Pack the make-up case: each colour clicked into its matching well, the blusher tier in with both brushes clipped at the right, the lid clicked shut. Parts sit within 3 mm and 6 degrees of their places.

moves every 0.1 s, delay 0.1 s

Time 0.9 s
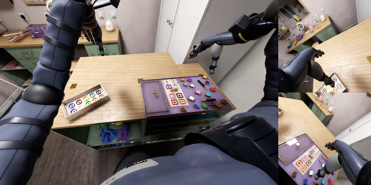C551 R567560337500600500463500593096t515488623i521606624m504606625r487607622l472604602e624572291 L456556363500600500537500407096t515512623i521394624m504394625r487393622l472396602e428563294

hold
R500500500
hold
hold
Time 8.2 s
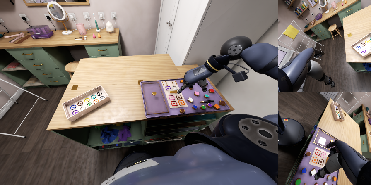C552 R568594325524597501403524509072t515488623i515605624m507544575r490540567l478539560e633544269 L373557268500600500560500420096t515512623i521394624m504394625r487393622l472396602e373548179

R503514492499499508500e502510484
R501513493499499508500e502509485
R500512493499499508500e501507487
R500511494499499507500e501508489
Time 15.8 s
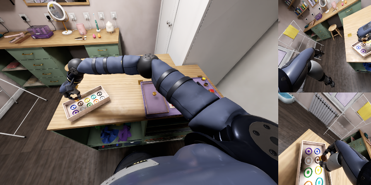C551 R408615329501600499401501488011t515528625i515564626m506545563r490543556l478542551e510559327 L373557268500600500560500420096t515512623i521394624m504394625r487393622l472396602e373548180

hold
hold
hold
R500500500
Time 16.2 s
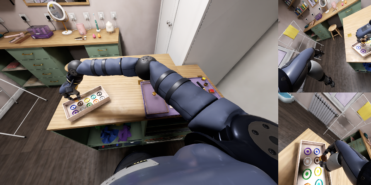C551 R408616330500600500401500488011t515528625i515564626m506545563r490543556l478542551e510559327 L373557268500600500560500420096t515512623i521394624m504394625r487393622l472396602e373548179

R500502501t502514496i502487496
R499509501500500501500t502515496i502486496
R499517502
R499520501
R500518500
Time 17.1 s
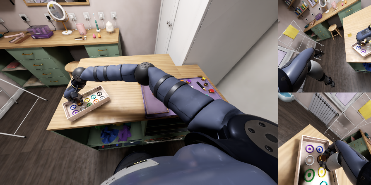C551 R407625330499600500401499488011t516528624i515563626m506545563r490543556l478542551e509566325 L373557268500600500560500420096t515512623i521394624m504394625r487393622l472396602e373548179

R500504500
R500504500
R500505500
R500505500
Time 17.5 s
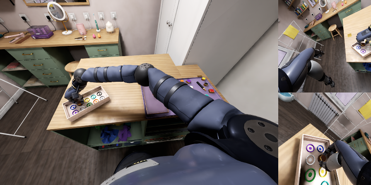C551 R407627331499600500401499488011t516528624i515563625m506545563r490543556l478542551e509567325 L373557268500600500560500420096t515512623i521394624m504394625r487393622l472396602e372548180

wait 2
R500503501t500508498i501493498
R500500501t500501500i500500501
R500498500t500498500i500501500
R500494500t500497500i500502500
R500486500t500497500i500503499
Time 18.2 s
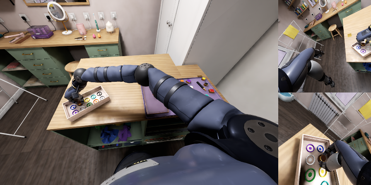C551 R407626330499600500401499488014t516526625i515565626m506545563r490543556l478542551e509566325 L373557268500600500560500420096t515512623i521394624m504394625r487393622l472396602e373548179

R502478501t500496500i500505500m500500502r500499502l500499501
R512474503500499500500t500498500m500497504r500497503l500499503e512484510
R523473507500498500500t499499500i500503500m500498507r500499505l500499503e524483515
R537481511499497500500m500499507r500499503l501498506e537488519
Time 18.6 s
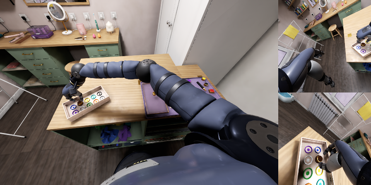C551 R409618331499600500401499487019t516523625i515569626m506544565r490541558l478541552e512562328 L373557268500600500560500420096t515512623i521394624m504394625r487393622l472396602e373548180

R547490513499497500500m500501506r500500502l500500503e545493520
R550497515500497499500m500500502r500500502l500500503
R550499515500497499500m500500502r500500502
R550500514499497500500m500500502r500500502
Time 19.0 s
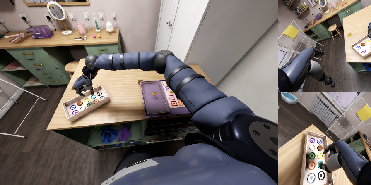C552 R430612337499600501402499483020t515522625i515571625m507543572r490541562l478540557e535558337 L373557268500600500560500420096t515512623i521394624m504394625r487393622l472396602e373548179

R551501514499497500500r500500502l501500501e549502506
R551501514500497499500r500500502e547499503
R550501515500497499500i500501500r500500502e545502500
R549500515499497499500l500499501e542502498
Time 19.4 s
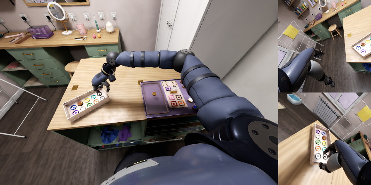C551 R450613343499600501402499479020t515522625i515571625m507543574r490541564l479540559e551559338 L373558268500600500560500420096t515512623i521394624m504394625r487393622l472396602e373548179

R550500515499497499500r500499501e543501495
R550500514500497500500e541501493
R550500514500497500500t500499500
R550500514500497500500
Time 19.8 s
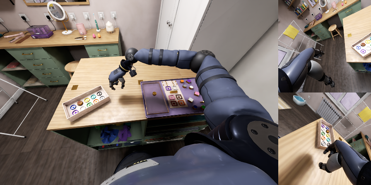C552 R474613350499600500403499474020t515522625i515572626m507543574r490540566l478539560e575560335 L373557268500600500560500420096t515512623i521394624m504394625r487393622l472396602e373548179

R550501515499497499500
R550501515499497499500e532499487
R550500515500497499500e531496486
R550500514500497500500
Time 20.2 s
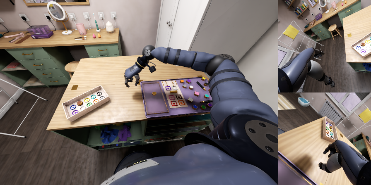C552 R494613355499600500404499471021t515522625i515572626m507543574r490540566l478539560e587560331 L373557268500600500560500420096t515512623i521394624m504394625r487393622l472396602e373548179

R549500514500497500500
R549500515500497499500
R550500515500498499500i500501500
R550500515499498500500e519497486
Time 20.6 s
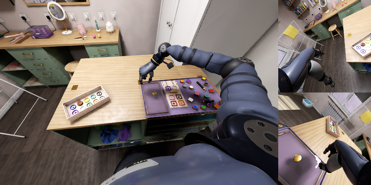C552 R518613362499600501406500466021t515522625i515572626m507543574r490540566l478539560e601560322 L373557268500600500560500420096t515512623i521394624m504394625r487393622l472396602e373548179

R550500515500497500500e515496489
R550500514500497499500e513496490
R550501514500497499500t500499500e511497491
R549500515500497499500
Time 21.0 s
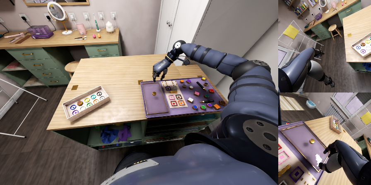C551 R537613368499600500407499463021t515522625i515573626m507543574r490540566l478539560e606559318 L373557268500600500560500420096t515512623i521394624m504394625r487393622l472396602e373548179

R549500515500497499500
R550500514500497500500
R549501514500497500500t500499500i500501500
R548503514500497499500
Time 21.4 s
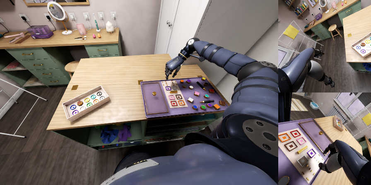C551 R562613375499600501409499458022t515521625i515573626m507543574r490540566l478539560e609559316 L373557268500600500560500420096t515512623i521394624m504394625r487393622l472396602e373548179

R546505514
R538507512500498499500
R528510508e491500509
R516510505500499499500
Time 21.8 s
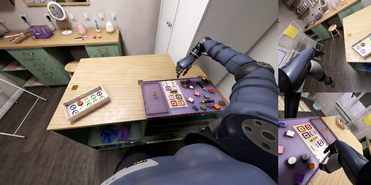C552 R579615380499600500410499455023t515520625i515574626m507543574r490540566l478539560e607560317 L373557268500600500560500420096t515512623i521394624m504394625r487393622l472396602e373548179

R506507502
R501504500
hold
hold
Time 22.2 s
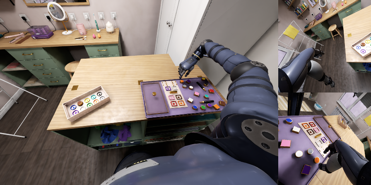C551 R583619381500600500411500455023t515520625i515574626m507543574r490540566l478539560e605561319 L373558268500600500560500420096t515512623i521394624m504394625r487393622l472396602e373548179

R502504499
R504508499
R504513499
R502517499
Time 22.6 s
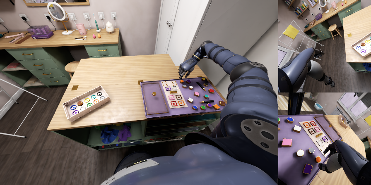C551 R584621381500600500411500455023t515520625i515574626m507543574r490540566l478539560e605561319 L373558268500600500560500420096t515512623i521394624m504394625r487393622l472396602e373548179

R501517499
R501514499t500505500i500495500
R500509500t500506500
R500506500t500506500i500494500
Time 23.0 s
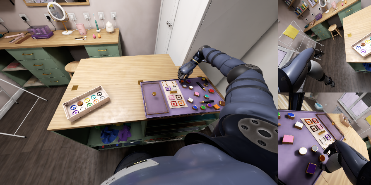C552 R585628380500600500411500455018t515524625i515570626m507543574r490540566l478539560e604564319 L373558268500600500560500420096t515512623i521394624m504394625r487393622l472396602e373548179

Rt500505500i500494500
R500501500t500505500i500494500
Rt500505500i500494500
Rt500503499i500496499
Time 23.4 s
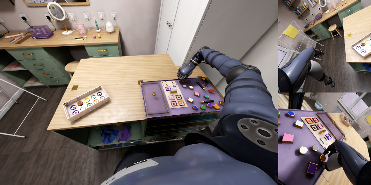C551 R585629380500600500411500455012t515528625i515566626m507543574r490540566l478539560e603565319 L373558268500600500560500420096t515512623i521394624m504394625r487393622l472396602e373548179

Rt501507498i501492498m500500498r500501499l501501498
Rt501512496i502488496m500500497r500500497
Rm500500497l501500497
Rt501513496i502487496m500500497r500500497l501500497
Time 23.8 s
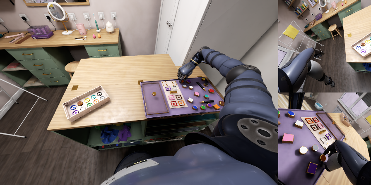C552 R585629380500600500411500455010t515528624i515564625m507543571r490540563l479539557e603565319 L373558268500600500560500420096t515512623i521394624m504394625r487393622l472396602e373548179

Rt501513497m500500497r500500497
R500497500m500500497r500500497l500500498
R500494500m500500497r500500497l500500498
R500488500
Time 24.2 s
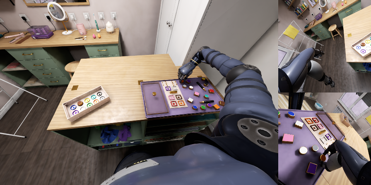C552 R585628380500600500411500455010t515529624i515564625m507543568r490540560l479539555e603564319 L373558268500600500560500420096t515512623i521394624m504394625r487393622l472396602e373548179

R499482499m500500497r500501497l500501498
R492473497
R482467494
R469472490m500501498r499501499l500501499
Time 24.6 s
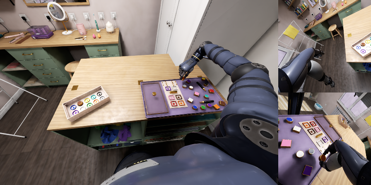C552 R581617379500600501411500455010t515529624i515564625m507543565r490541557l479540552e607560317 L373558268500600500560500420096t515512623i521394624m504394625r487393622l472396602e373548179

R458482487e508491494
R452491486
R450496485m500501499r500502499l500501499
R450499485
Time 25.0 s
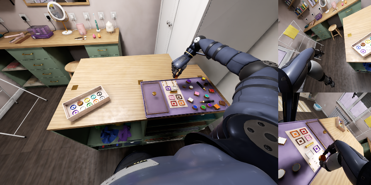C552 R561611373501600501411501455011t515529624i515564625m507545563r490542556l478542551e609558315 L373557268500600500560500420096t515512623i521394624m504394625r487393622l472396602e373548179

R450500485
R450500484
R450500484e489501510
R450500485e488499510
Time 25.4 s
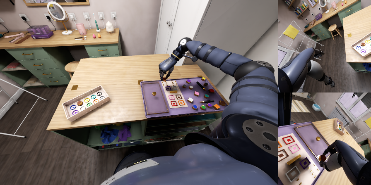C551 R539611367500600500411501455011t515529624i515564625m507545562r490543556l478542551e606559319 L373557268500600500560500420096t515512623i521394624m504394625r487393622l472396602e373548179

R450499485e484500513
R450500484e481503514
R450500484e478504515
R450500485e477501515
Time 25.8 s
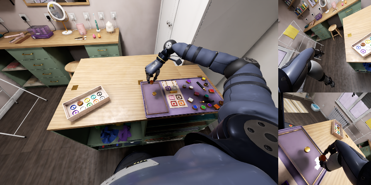C552 R520611361500600500411500455011t515529624i515564625m507545562r490543556l478542551e600560323 L373557268500600500560500420096t515512623i521394624m504394625r487393622l472396602e373549179

R450500485
R450499485
R450499485
R450500484e467499514
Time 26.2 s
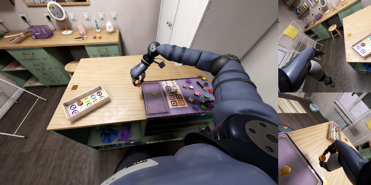C552 R498611354500600500411500455011t515529624i515564625m507545562r490543556l478542551e588560330 L373557268500600500560500420096t515512623i521394624m504394625r487393622l472396602e373548179

R451500484
R451499485
R450500485
R450500485e458499508
